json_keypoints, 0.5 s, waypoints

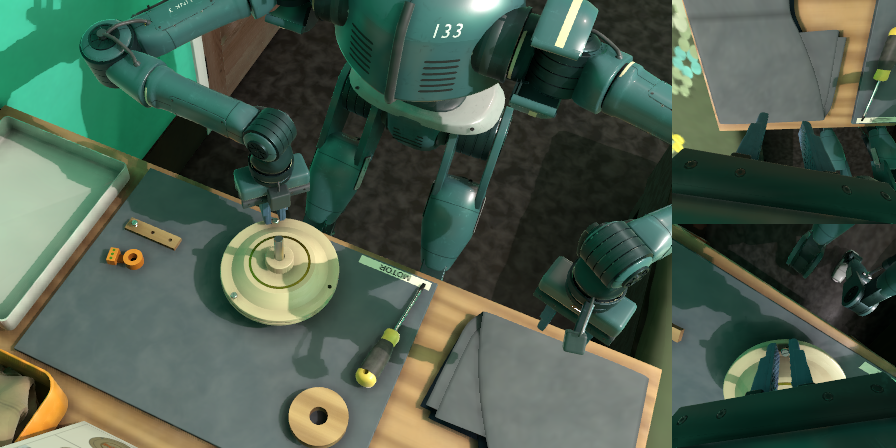R 333 -121 76, -1 -1 -100, -71 71 0, 14. L 401 363 190, 0 0 -100, -26 -97 0, 40. Base. Camera 938 228 1104, -51 -20 -83, -42 91 4
{"right": {"points": [333.8, -119.4, 195.6, 344.7, -132.7, 75.6, 320.5, -108.5, 75.6]}, "left": {"points": [401.1, 363.3, 310.5, 393.1, 333.8, 190.6, 408.6, 392.1, 190.4]}, "base": [0.0, 0.0, 0.000]}

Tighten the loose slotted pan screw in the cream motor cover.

{"right": {"points": [336.2, -120.4, 195.5, 349.5, -125.4, 75.4, 320.6, -118.2, 75.6]}, "left": {"points": [401.1, 363.2, 310.7, 393.1, 333.7, 190.8, 408.6, 392.0, 190.6]}}
